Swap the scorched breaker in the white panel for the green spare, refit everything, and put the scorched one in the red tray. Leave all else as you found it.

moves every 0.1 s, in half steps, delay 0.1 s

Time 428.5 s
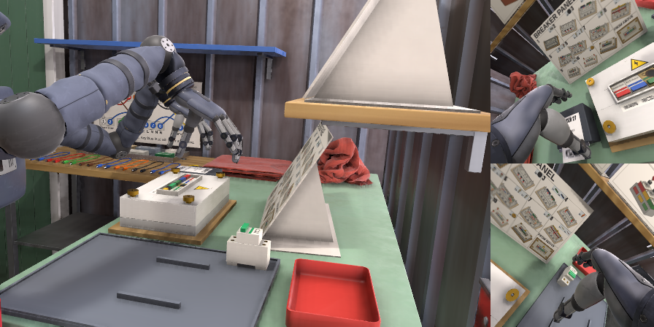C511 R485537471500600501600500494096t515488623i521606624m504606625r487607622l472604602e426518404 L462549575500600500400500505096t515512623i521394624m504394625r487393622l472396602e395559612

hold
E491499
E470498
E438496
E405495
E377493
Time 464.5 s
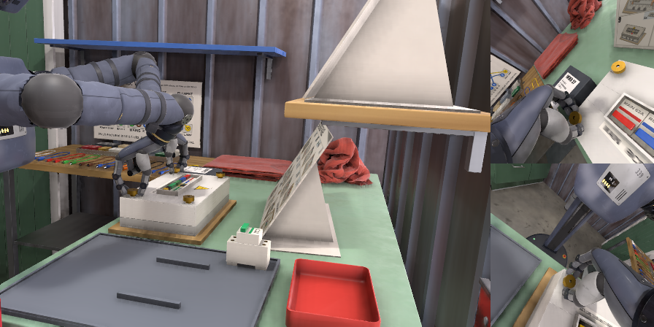C511 R438566498500600500408500538027t515526624i523567625m506568625r490543556l478542551e422511427 L454566565500600500434500425027t518475625i524434625m506433625r490457556l478458551e413492618

R500500498500608500500r500499504l500499503 L498498498498610500500t498503500i500495500r500501503l500501503
R500498498500606498500i501503500m501502500r500498507l501498506 L498498498498610498500t498502500m500498501r500502506l501502506e407546592
R500498498500604498500t500499500r500500504 L500498498498608498500r500500504l500501503
R500498500502600500500r500500504l500500503e454460439 L500498500498602498500l501502503
R500500500502590500500r500500502l500500502e462440460 L500498500498592496500m500499500r500500502l501501503
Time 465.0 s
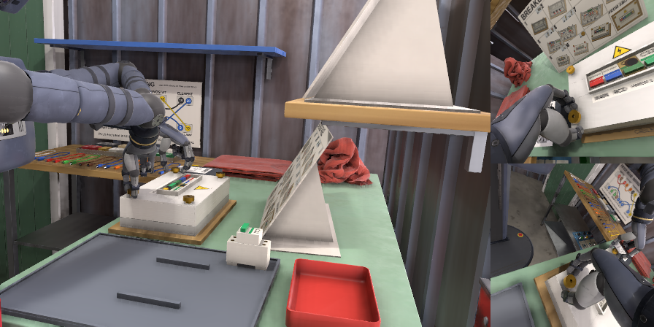C511 R438566498500600499478501598034t515522624i524571625m506571625r490541563l479540557e411505406 L453566565498600501401498510034t515478624i524429625m506430625r490459562l478461556e392501638

R500500498502578498500r500500502l500500502e469428480 L500498498498582496500r500500502
R500500498500572498500l501499502 L500498500498576498500r500500502
R500500500500566500500r500499501 L502498500498568498500r500500502l500500501
R498498502502558500500r500499501 L502498502498560498500
R498498500502554500500e495472510 L500498502498556498500r500501501e500518502
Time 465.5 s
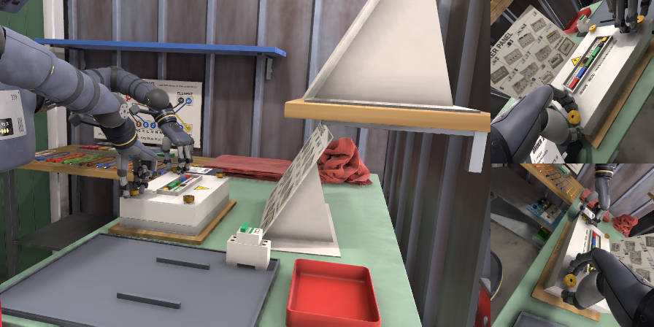C511 R438566498500600500541500591034t515522624i524571625m507571625r490540565l479539559e405486406 L453566565499600501428499569034t515478624i524429625m506429625r490459565l479461559e385504641

R498500500500556500500e504514496 L500498500498556498500r500501501
R500500500500564500500 L500500498500562500500e522524493
R502500500500572500500 L502500498500570500500
R502500502500578500500 L500502500500578500500e541522482
R502500502500590500500 L500500502500590500500
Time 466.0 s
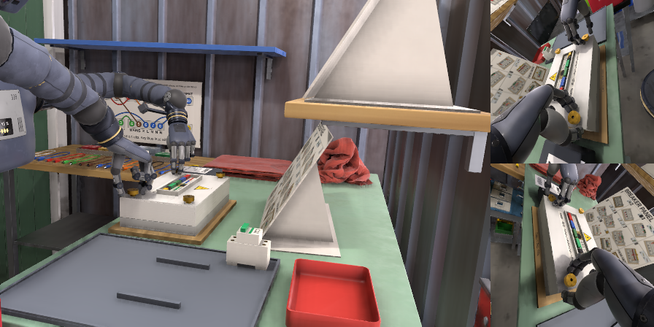C511 R438566498500600500585500552034t515522624i524571625m507571625r490540566l479539559e408489409 L453566565500600501480499598034t515478624i524429625m506428625r490460566l479461559e391510639

R502500502500602500500 L498500502500602500500
R500500500500608500500e548492595 L502500500498606500500
R500500500500608500500 L502500498498608500500
R500500500498608500500e538500602 L500500500500608500500e576494433
R500502500498608502500t500505500i500496500m500496500 L500500500502608500500t500495500i500504500m500505500e570484430
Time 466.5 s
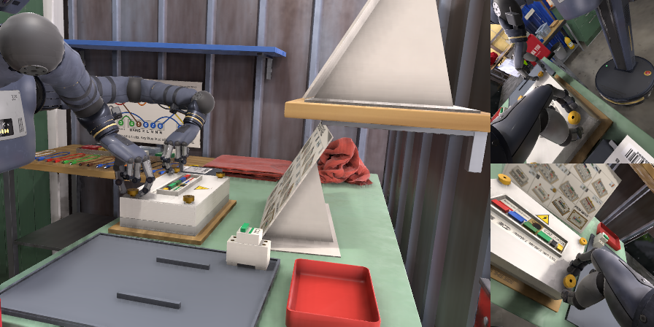C511 R439566498500600501592500460034t515522624i524571625m507571625r490540566l479539559e419489432 L453566565500600499568501573034t515478624i524429625m506428625r490460566l479461559e410511626

R498500500498608502500i500491500m500490500 L500500500502606498500
R498502498498598502500t500505500i500494500m500496500e514510569 L500500500502596500500t500495500i500504500m500505500e547488441
R498500500498558502500t500505500i500496500m500495500 L500500500504560500500t499496500i500504500m500505500
R498498500498520500500t500504500i500501500m500501500 Lt499501500i500504500m500505500
R496498500500504500500t501503499i499499500m500498500 Li500504500
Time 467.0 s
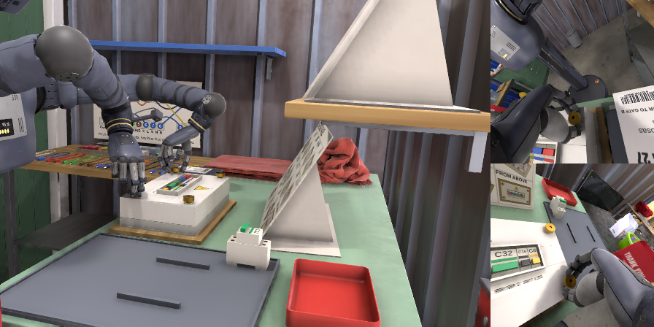C511 R439566498500600500549500413022t515528625i524565625m507565625r490540566l479539559e422491445 L453566565500600500599500516023t515473625i524435625m506436625r490460566l479461559e420509614

R498500500t501508498i499495499m500496499r500500498l500501498 Lt500495499i499500500m500501499
Ri499495499r500500497l501500497 Lt501490498i499501499m500502498r500500497l500499498
R500500500500490502500t500506498 L502500502500490500500t501491498l501500497
R500500500500450500500t501508498r500500497l501500497 L500500502500452500500i500502500m500504499r500500497l501500497
R500500500500410500500t501509498i499495499m499497499r500500497e485476447 L498500500500412500500t500493499i500503500r500500497l501499497
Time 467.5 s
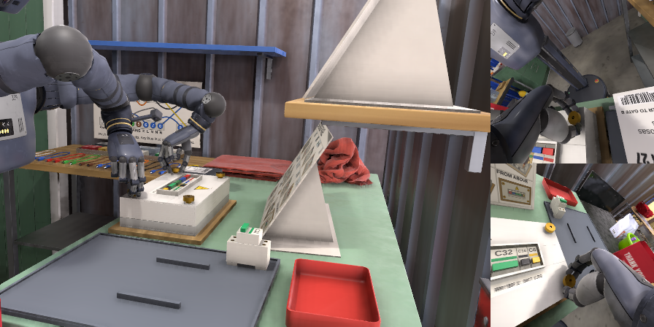C511 R439566498500600500561500421020t515529624i523564625m507563625r490540562l479539556e422491443 L454566565500600500595500530020t515471624i523436625m506436625r490460563l479461557e418509616

R498500500500392500500t501510498i500494499m499496499l500500498 L498498500500392500500t501492498i500504499m500506498r500500497l501500498
R498500500500390500500t501512497i499493498m500495498r500500497l500500498 L498500502500388500500t502490498i499504499r500500497l500500498e434500568
R500500500500390500500t501513497i499492498m500494498l500500498e464494404 L500500502500388500500t503488497i499505498m500506497r500500497l500500498
R498500500500390500500t501514496i499491497m500493497r500501497l500501498 L500500502500388500500t503487496m500507497l500500498
R498500502500390500500m500494498l500501498e454508401 L500500502500388498500t503486496i499507498m499508497r500499497l500499498
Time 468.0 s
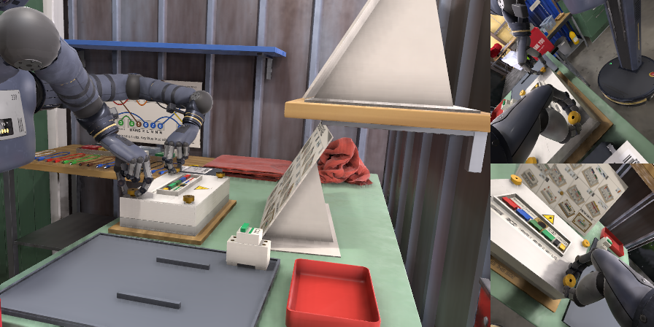C511 R439566497500600499600500508018t515530624i524564625m506562625r490540558l479540553e414487420 L453566565499600501526499596019t514471624i524437625m506436625r490460559l479461553e401509633

R498500502500394500500 L498500502500392498500
R498500500502408500500r499501499l500501499e461496444 L498498502498408498500
R496500500502422502500e470480474 L500498502498422498500m500508497r500499499l500499499
R496500500500430502500 L500500502500428500500
R498500500500438502500t502513496r500501499l500501499 L498500502500434500500
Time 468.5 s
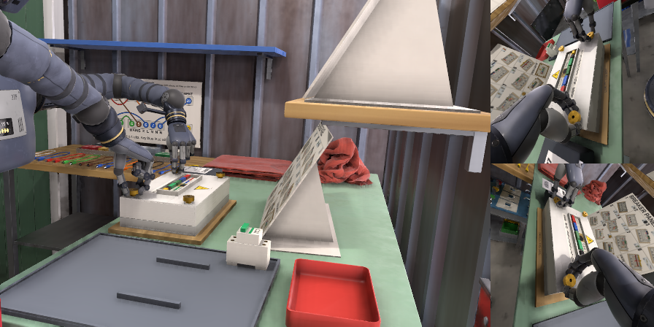C511 R439566497500600499562501578018t514530624i524564625m506563625r490541557l478541551e405485407 L454566565499600500448499585019t516470624i524436625m506437625r490459557l478459551e386510641

R498500502502442500500e499518488 L498500502500440498500t501487496r499499499l500499500
R498500502500444500500e507560476 L498500502500442498500
R498500500500442502500e513590475 L498500500502442500500
R498500500500432502500e517606483 L498500502502432502500
R498500500500422500500 L498500502500422500500t501489497m500507498r500499500
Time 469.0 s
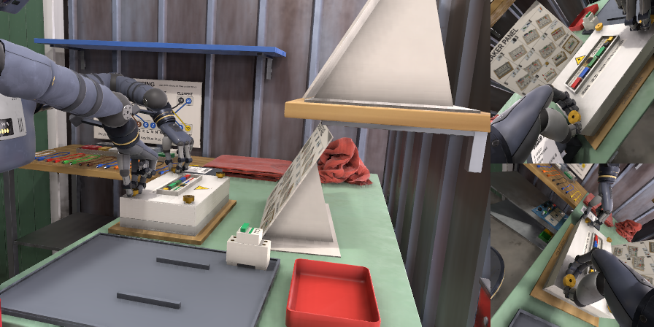C511 R439566498500600500512500599018t514530624i524563625m506562625r490542556l478542551e407501402 L453566565499600500410499545018t516470624i524436625m506437625r490458556l478458551e385509642

R498502500500412500500 L498500502500412500500t501488497
R498502502498402500500 L498500502502402500500i498508497
R498502500498396500500t503514496r500501500e546530567 L500500500502396500500t500488497i498509497e589478445
R498502500500392500500 L500500500502392500500
R498500500498390500500e543508588 L498500502500390500500
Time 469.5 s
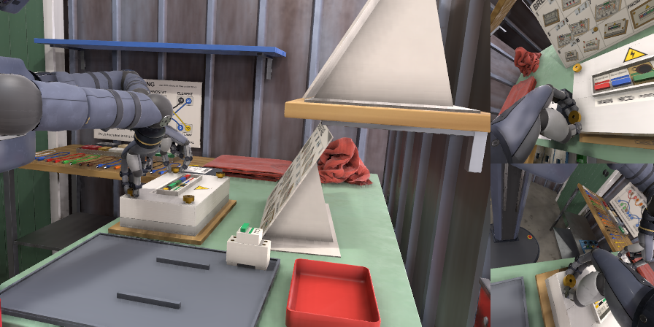C511 R439566498500600501430500572018t514529624i524563625m506562625r490543556l478542551e417513416 L454566565500600500409500458018t515471624i523436625m506438625r490457556l478458551e404505630

R498502500498388500500 L498500502500388502500e581486421
R498500498498388498500 L498500500502390502500e571460414
R498500498498390498500e525488587 L498502500502390502500e557434410
R498500498496412498500t501509498i499495499m500497499e516472569 L498500500502412500500t501491498i499504499m500503499e534436430
R500500498496468498500t500502500i500499500m500499500 L498500500502468500500t500499500i500501500m500501500
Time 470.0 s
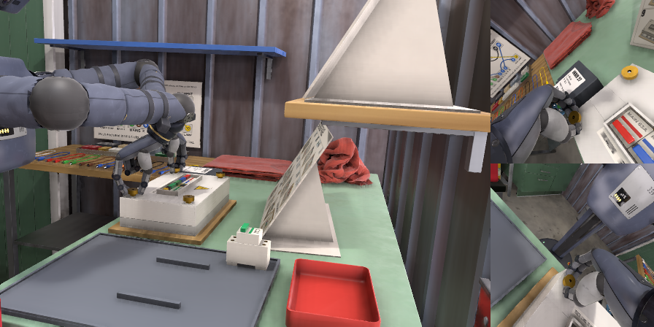C511 R438565498499600501401499485018t515529624i524563625m506561625r490543556l478542551e425511438 L454566565500600500481500402019t515471624i523437625m506438625r490457556l478458551e420494610

R500500498498526498500t500499500i500502500m500502500e495488482 L498500502500526500500t500501500i500499500m500499500
R500502498498572498500t500498500i500503500m500503500 L498500502500572500500t500502500i500497500m500497500e470490538
R500502498498596500500t501497500i500504500m500504500 L500500500500598500500t500503500i500496500m500496500
R500500498500606500500t501495500i500506500m500507500r500499501l500499501e471502412 L500498498500606500500t500505499i500494500m500492500r500501501l500501501
R500500498502608498500m500506500r500500503e462492406 L500498498498608500500i500496500r500502504l500500503
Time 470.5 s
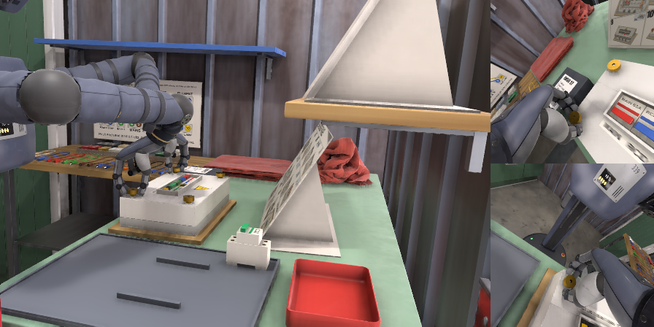C511 R438566498500600500414500552030t515523624i524568625m506568625r490542557l478541551e421510425 L453566565499600500423500437030t515477624i523431625m506432625r490458557l478459552e412493620

R500498500500610498500t500498500m500505500r500499504l500499504 L498498500498608500500t500503500r500501503l500501504
R500498500502608500500i500502500r500498507l501497505e453480417 L498498500498608498500t500501500i500499500r500501507l501503504
R502498500502604500500l501498506 L500498500498604498500r500501505l501502504e410550573
R500498500502598500500r500499504l501500503 L500498500498598498500t500499500r500501505
R500498500502586498500r500500502l500501503e464440468 L500498502498588496500r500500502l500500503
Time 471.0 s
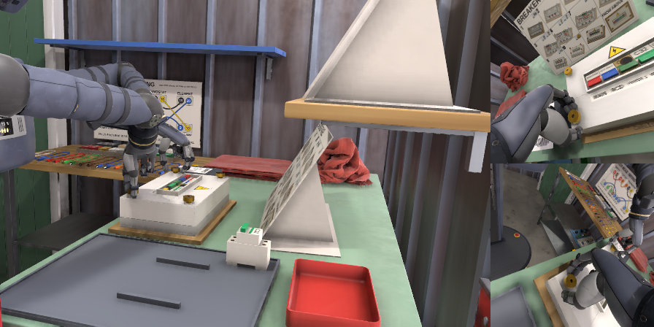C511 R438566498499600499483501598034t515522624i524571625m506571625r490540564l479539557e410503406 L453566565498600501401498516034t515478624i523429625m506429625r490460564l478461557e391502638

R500498500502576498500r500500502l500500502e469418490 L502496502498578496500r500500502
R500498500502570498500 L502496500498572498500
R500498500502562500500 L502498500498562498500l501500501
R498500500500554500500e488428529 L502498500498554498500
R498500500500550500500e495464518 L500500500498552500500
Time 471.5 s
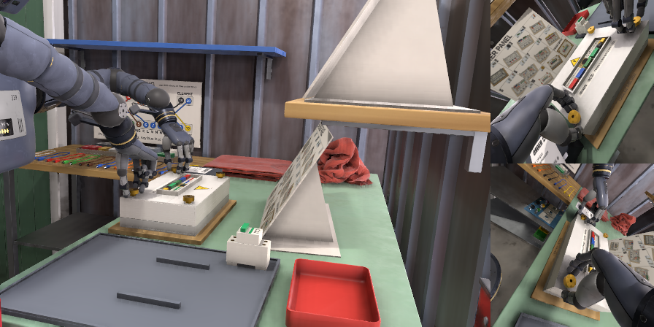C511 R439566498500600500542500591034t515522624i524571625m506571625r490540566l478539559e404482408 L453566565500600500429500570033t515478624i523429625m506429625r490460566l479461560e384505642

R498500500500552502500e504510498 L500500500500552500500e510512497
R500500498500564502500e515554483 L502500498500564500500e522524493
R502500500500578500500e527576490 L502500500500578500500e533530486
R504500502500590498500 L500500500500588500500
R502500502500600498500 L500500502498598500500
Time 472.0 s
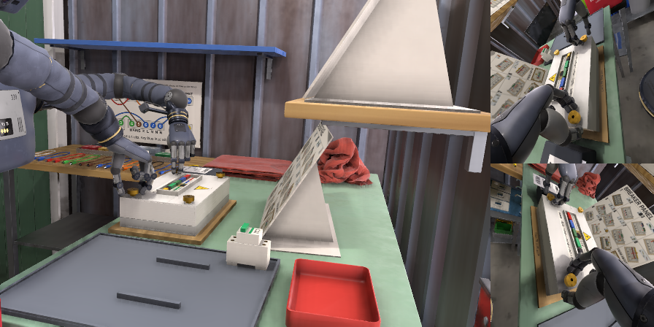C511 R438566497499600500588501548034t515522624i524571625m506571625r490540566l478539559e409492409 L453566565500600501484499599033t515478624i523429625m506429625r490460566l479461560e392510639

R500498502500604498500 L500500502498604500500
R500500502500606500500 L500500500500606500500
R500502500498608500500e543486610 L500500498500608500500
R500500500498608500500 L500500498500608500500e576494431
R500498500498608500500t500505500i500493500m500495500 L500500500500608500500t500496500i500506500m500504500e568484430
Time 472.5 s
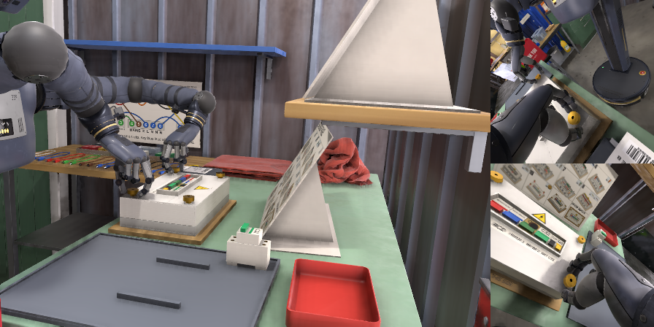C511 R439566498501600501589500455034t515522624i524571625m506571625r490540566l478539559e420491432 L453566565500600499572501569033t515478624i523429625m506429625r490460566l479461560e411511625

R498500500498608502500i500490500e521508581 L500500502502606498500i500509500
R498502500498588502500t500505500i500496500m500495500e508488568 L502500500502586498500t500496500i500503500m500504500
R498500500498546502500t500505500i499496500m500495500 L502500500504546500500t500496500i500504500m500504500
Rt500505500m500495500 L500500502504514500500t500496500m500504500
Rt500502499i500499500m500499500 Lt500496500m500504500
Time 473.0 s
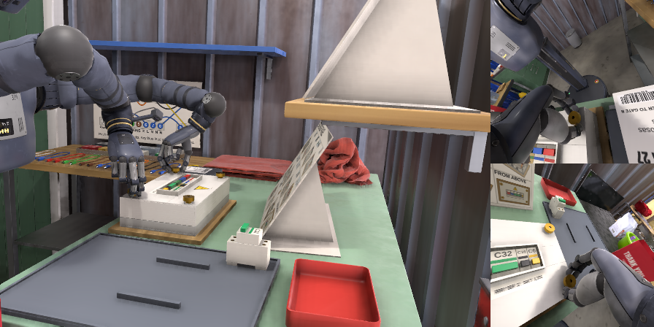C511 R439566498500600500549500413021t515528625i524564626m506565626r490540566l478539559e422491445 L454566565500600500599500517022t515473624i524437625m506435625r490460566l479461560e420509614

R498500500500500500500t501507498i499497499m500498499r500500499l501500499 L498500500t500496499i500500499m500501500r500500499l500500499
Rt501512496i499494498m500496497r500500497l501500497 Lt501491498i499502499m500502499r500500497l500500498
Rt501513496m500494497 L498500500500500500500t501487496i499504499m500504498l501500497
Rt501514496i499492498m499493497r500500497 Lr500500497
Rr500500497l501501497 Lt501486496i500506499m500507498r500500497l501499497
R498498498 Lt501485496r500500497
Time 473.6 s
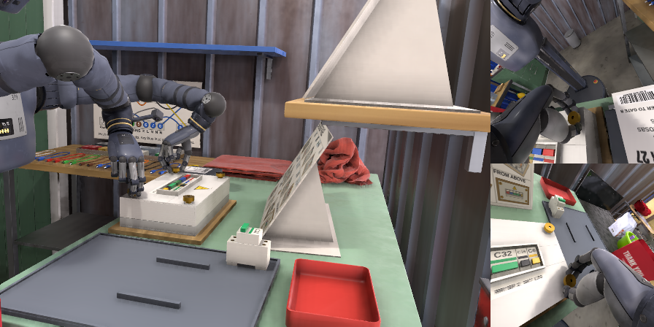C511 R439566498500600500549500413019t515530624i524563625m506564625r490540562l479539556e422491446 L454566565500600500599500517019t515471624i523438625m506436625r490460563l479461557e420509614

Rt501514496m500493498r500500497 Lr500500497l500500498
Rr500500497l500500498 Lm500506497r500500497l500500498
Rl500500498 Li499505498l500500498
Rr500501498 Lr500499497l500499498
R498498498500496500500 L498498500500496500500
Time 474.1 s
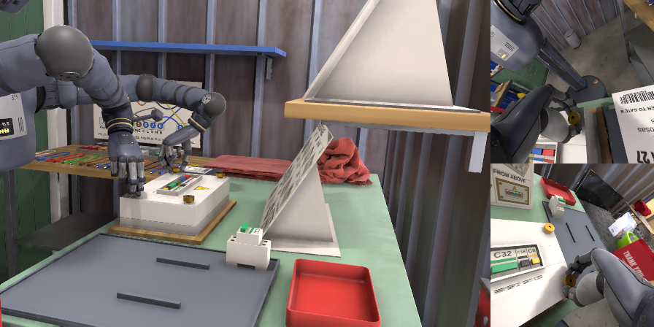C511 R439566498500600500549500413019t515530624i524563625m506564625r491540558l479540553e422491445 L453566565500600500599500517018t515471624i524439625m506437625r490460559l479460553e420509614

R498498498500460500500r499501498l500501499 L498498500500460500500
R498498500500418500500e485478451 L498500500500418498500r500499499l500499499e465502550
R498498500500394500500 L498498500500394498500
R498498498500390500500t499515496r500502499l500501499e473484411 L500498498500390500500e436500568
R498498498500388500500 L500498498500390500500t503486496r499499499l500499499
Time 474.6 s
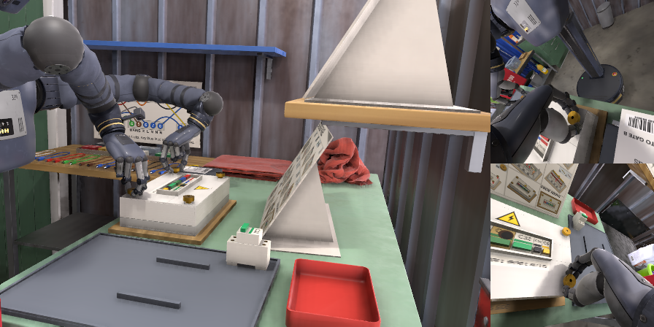C511 R439566498500600500589500455018t516530624i524563625m506564625r490541556l479541551e418487432 L453566565500600501572499569018t514470624i524438625m506436625r490458557l478459552e410510626

R498498500500388500500e458498396 L500498500500388500500
R496498500502388500500 L500498500500388498500
R498498498502390500500e451510409 L500500500500392498500e421496547
R498498498502404500500 L500498500498406498500
R498500500502420500500t500513496i499491497m500492497e468480466 L500498502498420498500
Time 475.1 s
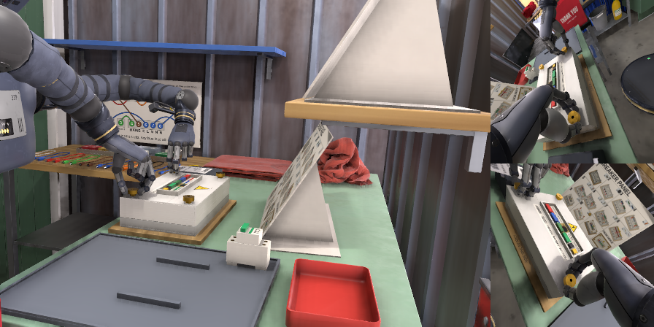C511 R438565497500600499587501550018t515531624i524564626m506565625r490543556l478542551e408488409 L453566565499600501482499598018t515470624i524438625m506436625r490458556l478458551e390510639

R498500500500428500500 L500500502500428498500
R498500500500434500500 L500500502500434500500
R500500500502440500500e495512488 L500498502500440500500
R500498500502442500500e503550476 L500500502500442500500
R500498500500442502500e510586471 L500500502500442500500
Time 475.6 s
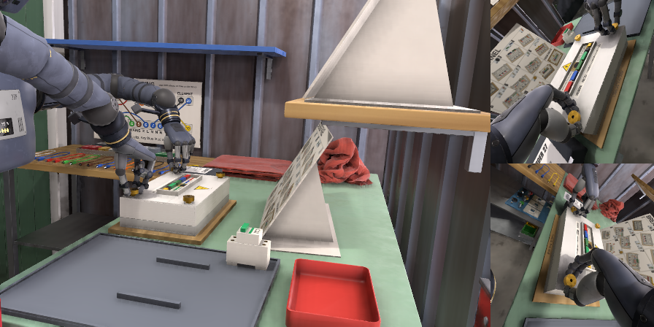C511 R438566498501600499542500591018t514530624i524563625m506565625r490543556l478542551e405489405 L453566565500600500428500570018t516470624i524437625m506436625r490458556l478458551e384510642

R500500502500434502500e517606479 L500500502502434502500
R500500500500424500500 L500500502502424500500
R500500500500414500500 L500500502502414500500
R500500500500404500500 L500500504500404500500
R500500500500398500500 L500500502500396500500t499488496i498508498m499508497r500499500
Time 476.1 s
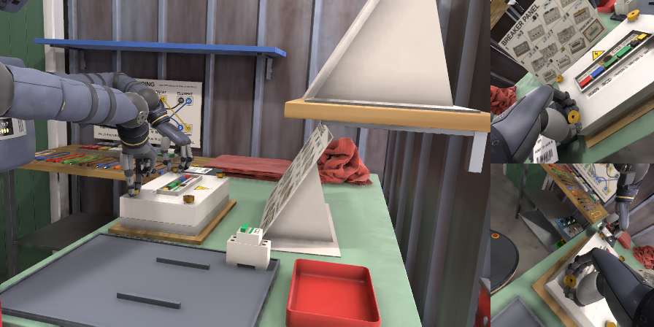C511 R438565497500600500475500597018t514530624i524562625m506564625r490543556l478542551e412510407 L453565565500600500400500509018t517469624i524437625m506436625r490458556l478458551e393508638

R500500502500392500500e547520577 L500500502500392500500e592478434
R498500502498390500500 L500500504502390500500
R498500502498390498500e542502594 L498500504502390502500e585486419
R498500502498388498500 L496502504502390502500e573474415
R498500502498388498500 L496500502502390502500t500485496i499505498m500506498e557442416
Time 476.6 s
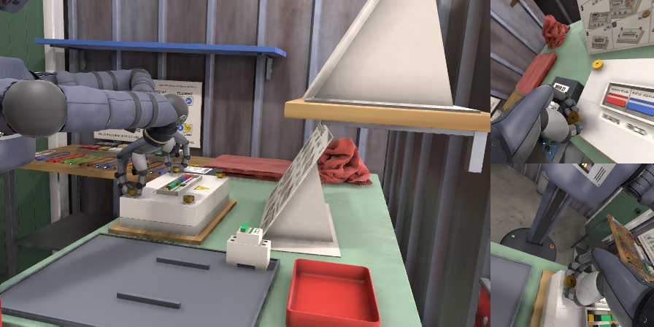C511 R439565497500600501406500533018t514529624i524561625m506564625r490543556l478542551e423513429 L454566564500600499437499422018t516471624i523438625m506437624r490457556l478458551e415503619

R498500502498402500500t501511497i499496499m500495498e519470577 L496500502502402502500t500490498i500504499m500504499e538432428
R498500502498456500500t500503500i500499500m500499500 L496500502502454500500t500497500i500501500m500501500e514454463
R498500500496516498500t499499500i500501500m500501500 L496500502500514500500t500501500i500499500m500499500
R498500500498564498500t499498500i500502500m500503500e489498455 L496500502498566500500t500502500i499497500m500498500
R498500500500592498500t499497500i500504500m500504500 L498500502498596500500t499503500i500496500m500496500
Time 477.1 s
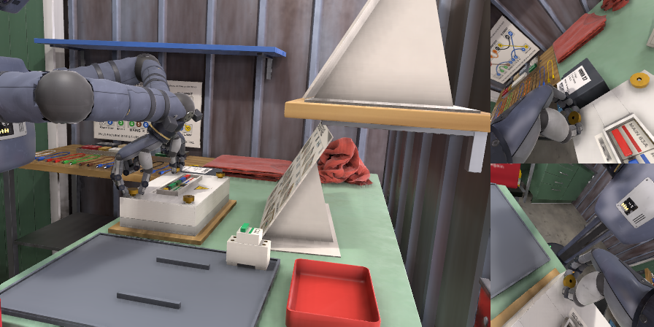C511 R438565498500600500400500495021t515527625i524562625m506564625r490543556l478542551e424510435 L454565565500600500472500404021t517473625i524437625m506436625r490457556l478458551e418493612

R498500500500606498500t500497500i500505500m500505500e473496413 L498500500500608500500t499503499i500495500m500495500e442500572
R498500498500608500500t500496500i500507500m500505500r500499502l500499501 L498498498500610500500t499504499i500494500m500495500r500500503l500501501
R500498496500608500500t501496499r500498506l500498505e459488410 L500498498498610498500t499503500r500501504l500502503e417520583
R502500498502608500500t501498499i499503500r500499505l500499504 L500498498498610498500m500498500r501504505l501502506
R502500500502604498500t501500500r500499503l501499506e451470425 L498498498498606498500r500502506l501501504
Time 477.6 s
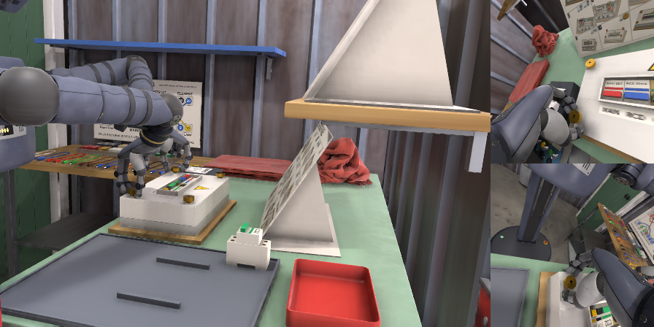C511 R438565497500600499438501578034t514522624i524571625m506571625r490541560l478540553e415508413 L453566565499600500406499467033t516478624i523430625m506430625r490458559l478459553e399497632

R500500500502598498500r500498503 L498498498498602498500r500500504l501502503
R500498498502588498500r500498504l501499504e462440464 L500496500498590496500m501499501r500499503l501501503
R498498498502578500500r500499503l500500502e469422486 L502496500498580496500r500500502
R500498500502572500500r500500502 L502498500498574498500
R500498500502564498500r500501501e481412523 L502498500498566498500r500501501l500500501
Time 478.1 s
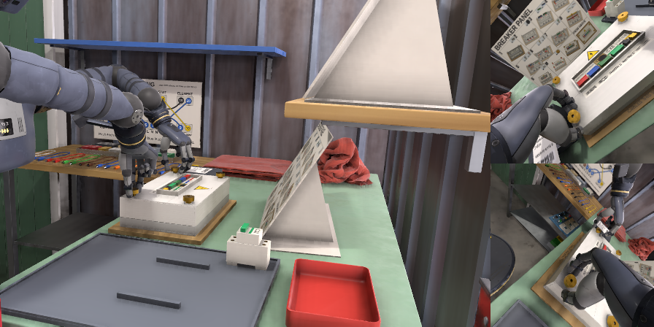C511 R438565497500600500515501599033t515523624i523571625m506571625r490539565l479539559e406491405 L453566565499600501411498546034t515478624i523429625m507428626r490459565l479461558e386503641

R498500500500554500500r500501501 L502498500498556498500r500500501l500500501
R498500500500550500500e492442529 L500498502498552498500
R498500500500550502500e500490508 L500498502498552498500e504520500
R498500500500560502500e511540487 L500498500500562498500e516530497
R502500500500576500500e524558493 L500500498500574500500e531530488
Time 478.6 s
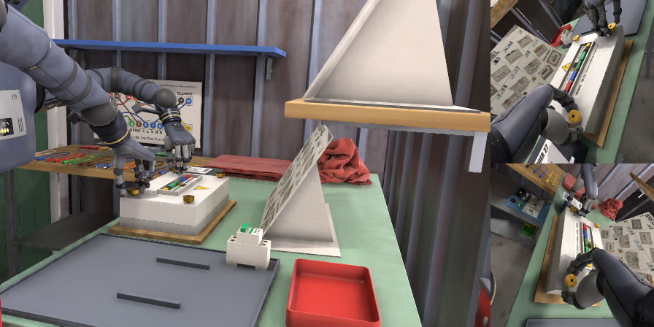C511 R438565498499600500561501580033t515523624i523571625m506571625r490540566l479539559e405483408 L453565565500600500446500584034t515478624i523429625m507428626r490460566l479461559e386507641

R504498500500588498500 L500500498500586500500
R502498502500598498500 L500502500500596500500
R502500502500604500500e547496581 L500500502498604500500
R502500502500606500500 L500500500498606500500
R500500500498608500500e542494604 L502500498500608500500
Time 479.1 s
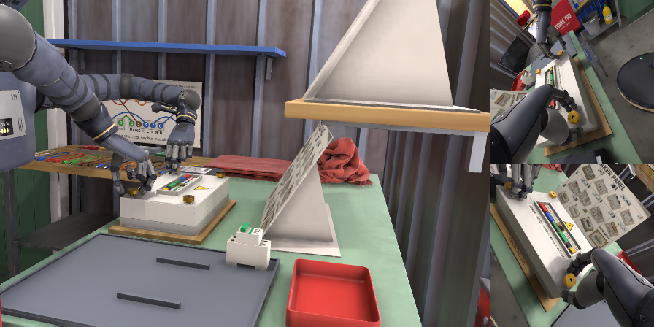C511 R438565498500600501600500507033t515523624i523571625m506571625r490540566l479539559e415487422 L453565565500600500528500596034t515478624i523429625m507428626r490460566l479461559e402510632

R498502500498608500500 L500500498502608500500
R500500500498608500500t500505500i500495500m500496500e530508594 L500500500502608500500t500495500i500504501m500506500e568492432
R498500500498608502500i500491500 L500500502502606500500i500509501
R498500500498594502500t500505500i500496500m500495500 L500500500502594500500t500495500i500504500m500506500
R498502500498556502500t500504500i500496500m500495500 L500502500502556500500t500496500i500505500m500505500
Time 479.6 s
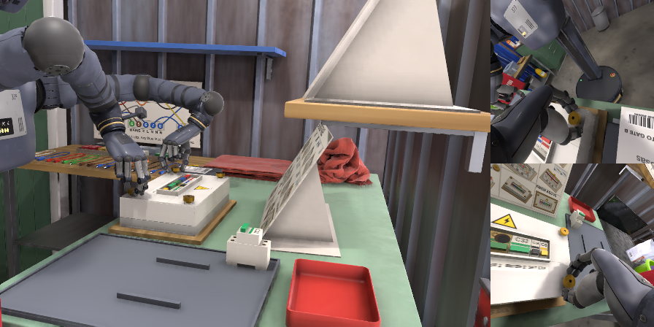C511 R439565498501600501562500421025t515527624i524565625m506568625r490540566l479539559e422491444 L453565565500600499595501532025t516474624i523435626m507434626r490460566l479461559e419510616

Rt500504500i500501500 L500500500t500498499i500502499m500502499
Rt500502500i500499500m500500499 Lt500493498i500505499m499503498r500500498l500499499
Rt501507498i500497499m500499499r500500499l500500499 Lt500488497i499506498m499505497r500500497l501500497
Rt501512496i499492498m500496498r500500497l501500497
Rt501514495m500494498 Lt501490498m500504499r500500497l501500497
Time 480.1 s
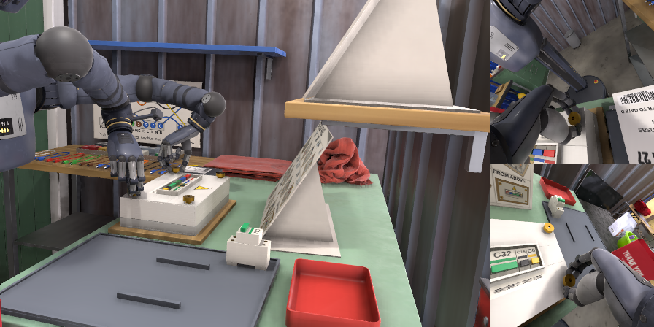C511 R438565498500600500548500413020t515529624i524565625m506565624r490540565l478539559e422492445 L453566565500600500599500516020t515472624i523438625m506437625r490460564l479461558e420510614

Rt501514496i499491498m500494498r500500497 Lr500500497
R500500498r500500497l500500498 Li500505499l500500498
Rt502514496l500500498 Lr500500497l500500498
Rr500500497l500500498 Ll500500498
Rr500500497l500501498
L500500500500498500500r500499497l500499498
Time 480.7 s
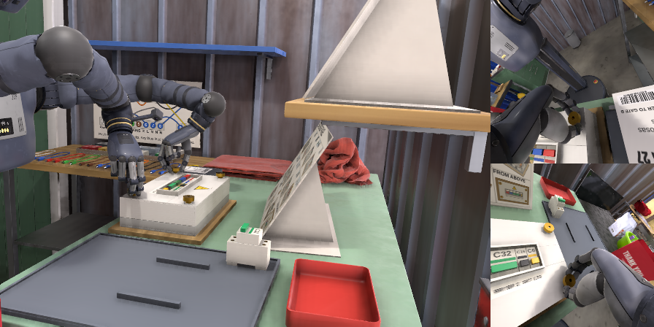C511 R438565498500600500549500413018t515530624i524564625m506563624r490540560l479540554e422492445 L453565565500600500599500516019t515472624i524438625m506437625r490460559l479461554e420509614

R500500500500468500500t502512497i498493498m500497499r500501498l500501498e493486484 L500500500500468500500t501492498i499503499m500503499e487494517
R500500500500424500500t501510497i498494498l500501498 L500500500500424500500t501493498
R500498500500398500500t501510498m500498500 L498498500500398500500t501493498i499504499r499499499l500499499
R500500500500390500500t501509498r499501499e475484415 L500498500500390500500t502492498e436502568
R500500500500390500500i500494498 L500498500500390500500t502491498m500504499r499499499l500499499
